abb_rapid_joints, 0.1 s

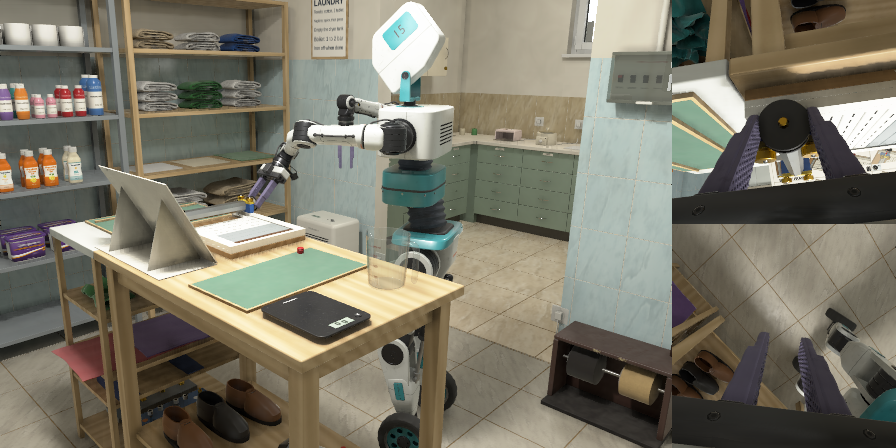R joints 94 46 -79 115 -81 102 138, 394 -181 177, -1 0 -100, -92 -39 1, 34. L joints 91 4 -113 60 66 -97 127, 612 198 72, 26 66 -70, -93 36 0, 53. Torso joints 409. Base. Camera -552 1995 572, 40 -88 -26, -91 -42 1
T_ROB_R: MoveAbsJ [94.0,45.8,-78.7,115.1,-81.0,101.9,137.7], vmax, fine, tool0;
T_ROB_R: g_MoveTo 34.0;
T_ROB_L: MoveAbsJ [90.9,4.0,-113.2,59.8,65.7,-97.1,126.7], vmax, fine, tool0;
T_ROB_L: g_MoveTo 53.3;
Set_torso [408.5];
Set_base [0.0,0.0,0.0];

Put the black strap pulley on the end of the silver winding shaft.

T_ROB_L: MoveAbsJ [90.9,4.8,-113.2,59.8,65.3,-96.6,126.1], vmax, fine, tool0;
T_ROB_L: g_MoveTo 68.3;
